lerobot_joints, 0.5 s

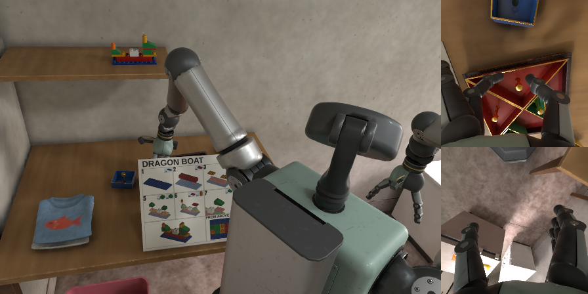R joints 121 15 -100 98 -84 30 83, 485 -26 217, 0 0 -100, 0 100 0, 126, tips 0 -75 145, 23 74 147, 0 74 147, -23 74 147. L joints 13 137 -78 108 -31 22 -44, 87 723 79, -13 12 -98, 60 80 2, 38, tips 0 29 145, 23 -103 129, 0 -27 146, -23 -103 129. Torso joints 600. Base. Camera -514 -231 929, 59 60 -55, 75 -66 8
{"right_j1.pos": 121.5, "right_j2.pos": 14.6, "right_j3.pos": -100.3, "right_j4.pos": 98.5, "right_j5.pos": -83.6, "right_j6.pos": 29.8, "right_j7.pos": 82.7, "right_grip.pos": 100, "right_thumb_x.pos": 0.0, "right_thumb_y.pos": -75.3, "right_thumb_z.pos": 145.1, "right_index_x.pos": 23.0, "right_index_y.pos": 73.7, "right_index_z.pos": 146.7, "right_middle_x.pos": 0.0, "right_middle_y.pos": 73.7, "right_middle_z.pos": 146.7, "right_ring_x.pos": -23.0, "right_ring_y.pos": 73.7, "right_ring_z.pos": 146.7, "left_j1.pos": 12.6, "left_j2.pos": 137.1, "left_j3.pos": -78.4, "left_j4.pos": 107.9, "left_j5.pos": -31.3, "left_j6.pos": 21.9, "left_j7.pos": -43.5, "left_grip.pos": 30, "left_thumb_x.pos": 0.0, "left_thumb_y.pos": 28.6, "left_thumb_z.pos": 144.7, "left_index_x.pos": 23.0, "left_index_y.pos": -102.8, "left_index_z.pos": 128.9, "left_middle_x.pos": 0.0, "left_middle_y.pos": -26.9, "left_middle_z.pos": 146.5, "left_ring_x.pos": -23.0, "left_ring_y.pos": -102.6, "left_ring_z.pos": 129.1, "t1.pos": 600.3, "forward.pos": 0.0, "left.pos": 0.0, "turn_left.pos": 0.0}

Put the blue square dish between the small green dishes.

{"right_j1.pos": 121.5, "right_j2.pos": 14.7, "right_j3.pos": -100.4, "right_j4.pos": 98.5, "right_j5.pos": -83.6, "right_j6.pos": 29.8, "right_j7.pos": 82.7, "right_grip.pos": 100, "right_thumb_x.pos": 0.0, "right_thumb_y.pos": -75.3, "right_thumb_z.pos": 145.1, "right_index_x.pos": 23.0, "right_index_y.pos": 73.6, "right_index_z.pos": 146.8, "right_middle_x.pos": 0.0, "right_middle_y.pos": 73.6, "right_middle_z.pos": 146.8, "right_ring_x.pos": -23.0, "right_ring_y.pos": 73.6, "right_ring_z.pos": 146.8, "left_j1.pos": 14.1, "left_j2.pos": 138.6, "left_j3.pos": -96.8, "left_j4.pos": 99.3, "left_j5.pos": -13.6, "left_j6.pos": 24.5, "left_j7.pos": -82.2, "left_grip.pos": 30, "left_thumb_x.pos": 0.0, "left_thumb_y.pos": 28.7, "left_thumb_z.pos": 144.6, "left_index_x.pos": 23.0, "left_index_y.pos": -102.6, "left_index_z.pos": 129.1, "left_middle_x.pos": 0.0, "left_middle_y.pos": -27.4, "left_middle_z.pos": 146.6, "left_ring_x.pos": -23.0, "left_ring_y.pos": -102.5, "left_ring_z.pos": 129.3, "t1.pos": 600.3, "forward.pos": 0.0, "left.pos": 0.0, "turn_left.pos": 0.0}
